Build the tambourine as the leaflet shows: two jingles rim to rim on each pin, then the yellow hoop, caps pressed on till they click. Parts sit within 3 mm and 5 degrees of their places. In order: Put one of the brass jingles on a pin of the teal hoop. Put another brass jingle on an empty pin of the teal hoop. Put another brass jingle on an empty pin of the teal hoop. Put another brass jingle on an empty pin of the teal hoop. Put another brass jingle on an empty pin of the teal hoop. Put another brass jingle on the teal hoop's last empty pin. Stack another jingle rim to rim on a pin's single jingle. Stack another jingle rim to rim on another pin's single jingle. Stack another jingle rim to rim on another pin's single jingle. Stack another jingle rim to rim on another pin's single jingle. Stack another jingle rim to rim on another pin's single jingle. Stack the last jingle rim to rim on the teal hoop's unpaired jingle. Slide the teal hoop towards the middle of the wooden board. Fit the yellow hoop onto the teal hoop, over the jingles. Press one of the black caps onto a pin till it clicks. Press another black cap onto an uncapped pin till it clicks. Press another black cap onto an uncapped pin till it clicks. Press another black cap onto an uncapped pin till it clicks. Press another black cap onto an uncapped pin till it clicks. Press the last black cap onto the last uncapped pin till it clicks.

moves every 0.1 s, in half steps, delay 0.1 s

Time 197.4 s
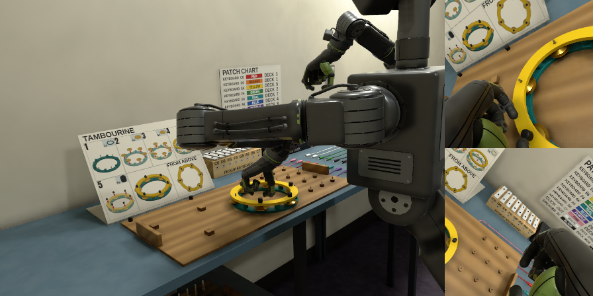C513 R577528539500600500431500572014t517526606i517568608m507544574r490540566l479539560e654510558 L518599495500600500588500453015t517475606i517432608m507457571r490459561l479461556e484534435

L415492552500482498500r500500502e500490500
L414498555502482500500r500500502e503500508
L416496554502482502500r500500502l501500502e507500517
L416496554500482502500e510504525
L414496555500482502500m500500501r500501501e513504530
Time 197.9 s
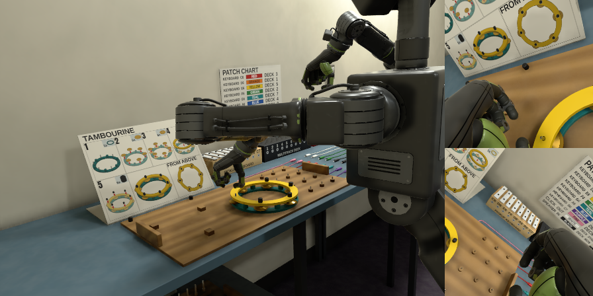C513 R577528539501600500431500572014t517526606i517568608m507544574r490540566l479539560e654510558 L496597510501600500595499468014t517474607i517433608m507457574r490459564l478461558e484532436

L414498555502482502500r500501501e516504536
L414500555502484502500e518506538
Re502500500 L415508552502484502500e526516548
L425520549502482502500e533522553
L449538535502484502500
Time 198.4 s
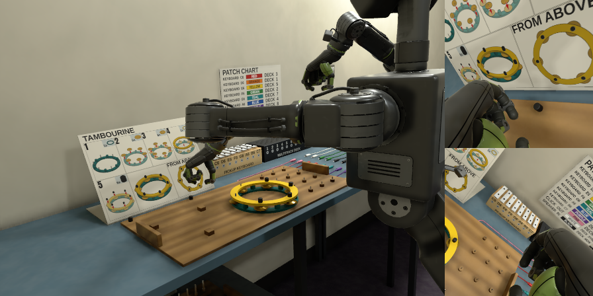C513 R577528539501600500431500572014t517526606i517568608m507544574r490540566l479539560e654510558 L473598525501600499599499483014t517474607i517433608m507457575r490460566l479461559e489534446

L472556517500488502500
L490540504500494502500
hold
hold
hold
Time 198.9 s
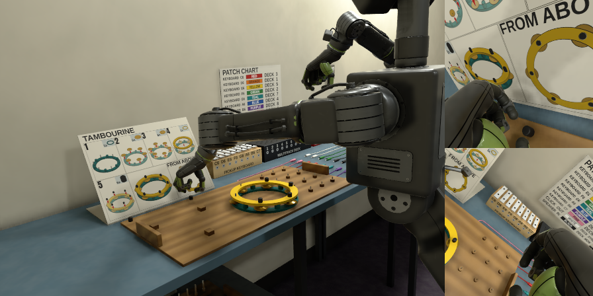C513 R577528539500600500431500572014t517526606i517568608m507544574r490540566l479539560e654509558 L465607530500600500600500492014t517474607i517433608m507457575r490460566l479461560e495540454

L498512498t500495500i500505500
L496524501
L500524500i500505500
L500516498i501505500
L502508498t500499500i500505500
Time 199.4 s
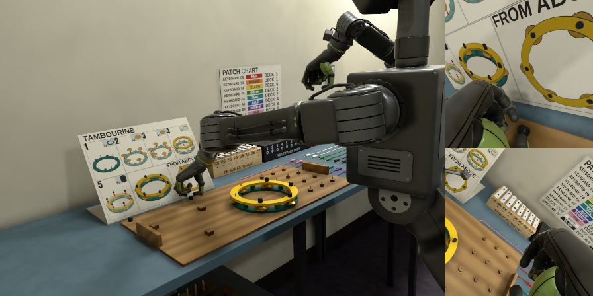C513 R577528539500600500431500572014t517526606i517568608m507544574r490540566l479539560e654509558 L464611530500600500600500492008t517469607i518437608m507457575r490460566l479461560e496542454

Lt500498500i500505500
Lt500497500i500505500
Lt500500499i500501499
Lt501499498i501502498m500500499l500500499
Lt501496497i501504497m500500497r500500497l500500498
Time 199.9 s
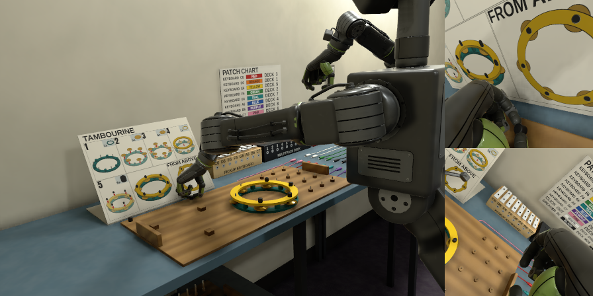C513 R577528539500600500431500572014t517526606i517568608m507544574r490540566l479539560e654509558 L464612531500600500600500492004t517468607i518442609m507457575r490460566l479461560e496543455

L499492496t501494497i501506497l501500497
L499482496m500500497
L506460497500512500500t500495498i501506497m500500497r500500497l501499497
L514442500500526500500m500500497
L526436500500534500500m500500497r500500497l500500498e475458470
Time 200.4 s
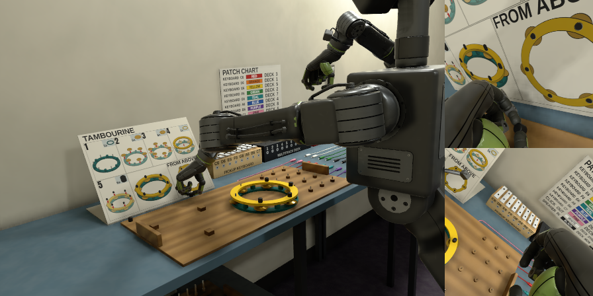C513 R577528539500600500431500572014t517526606i517568608m507544574r490540566l479539560e654509558 L465608530500600500599500489002t518466606i518442607m507457571r490460562l480461556e494541453

L543446501500536498500i501507497m500500497r500500497l500500498
L557466503500534498500
L566484505500534500500m500500497r499499497l500499498
L572494505500534500500
L572498505500534500500m500500497
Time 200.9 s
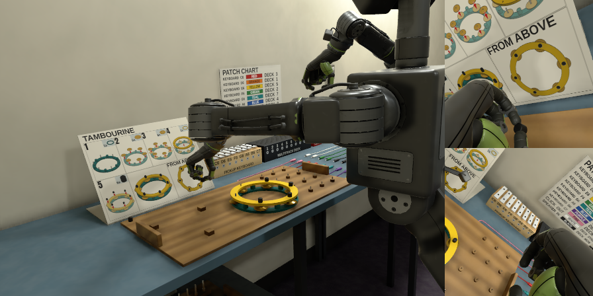C513 R577528539500600500431500572014t517526606i517568608m507544574r490540566l479539560e654509558 L477597532500600500591500458002t518466606i518442608m507457566r490460558l479460553e489534447

L572498505500534498500m500499498r500499499l500499499e497494496
L572500505500534498500e500494500
L574500504500534498500e503498506
L570498505502532500500m500499499r500499499l500499499
L563510504500530500500
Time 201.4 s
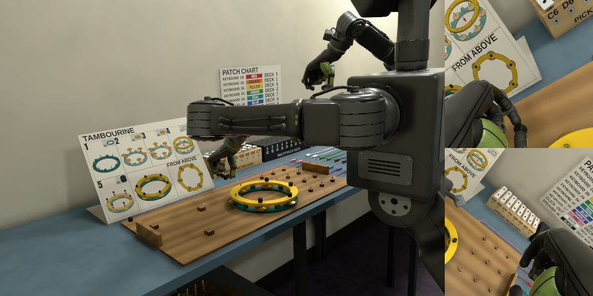C513 R577528539500600500431500572014t517526606i517568608m507544574r490540566l479539560e654510558 L497597534500600500573500431002t518466606i518442608m507456563r490458557l478459552e489532446

L553516503500528500500
L531510501500518500500
L510504496
L501500496
L499498496502500498500
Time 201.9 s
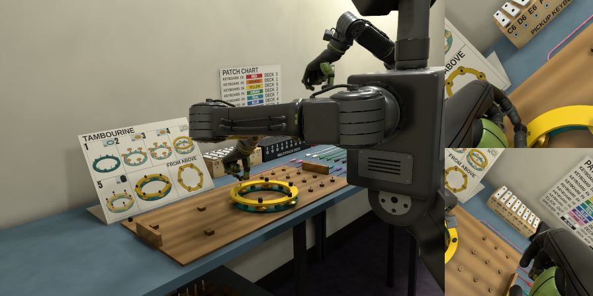C513 R577528539500600500431500572014t517526606i517568608m507544574r490540566l479539560e654510558 L508600535499600500558500419003t518466606i518442608m507455563r490458556l478458551e490534447

hold
hold
L500502498
L498508498
L498510498
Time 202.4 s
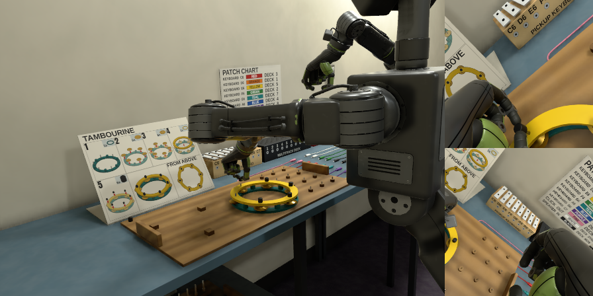C513 R577528539500600500431500572014t517526606i517568608m507544574r490540566l479539560e654510558 L508600535500600500558500419003t518466606i518442608m507455563r490458556l478458551e490535447

L500508498
L499508496
L499510496
hold
hold
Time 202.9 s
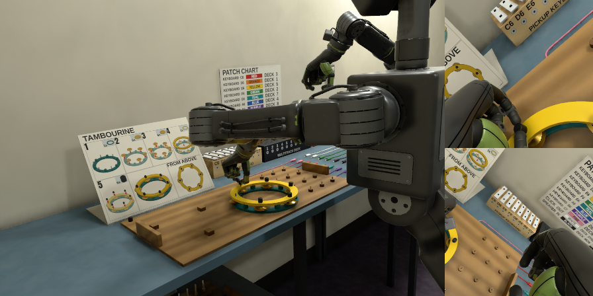C513 R577528539500600500431500572014t517526606i517568608m507544574r490540566l479539560e654510558 L507603535500600500558500419003t518466606i518442608m507455563r490458556l478458551e490536447

hold
Lt500491496i502511494m500500501r500499501l500500501
L500498498t501486493i503516490
L500504498t501485492i504516489
L500508498t502484491i504517489r499500499l501500500
L499510496m500500499
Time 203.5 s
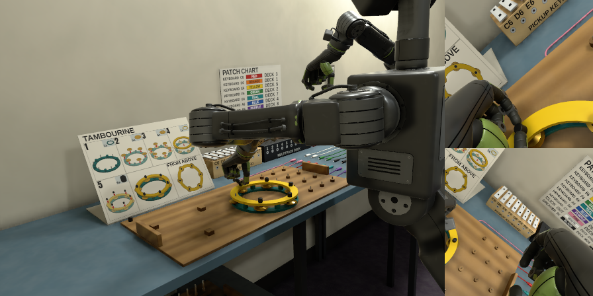C513 R577528539500600500431500572014t517526606i517568608m507544574r490540566l479539560e654510558 L507604535500600500558500419003t518466606i519443608m507455563r490457557l478458552e490537447

L499512496
L499512496
hold
L500504498498500500500
L500496498
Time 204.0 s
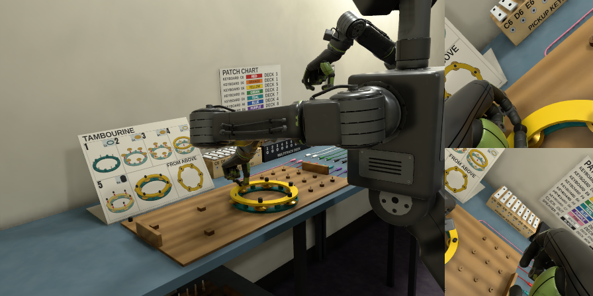C513 R577528539500600500431500572014t517526606i517568608m507544574r490540566l479539560e654510558 L507604535500600501558501419003t518466606i518443608m507455562r489457556l478458551e490537447

L500490498e500488502
L502486498
L502486498
L501490496
hold
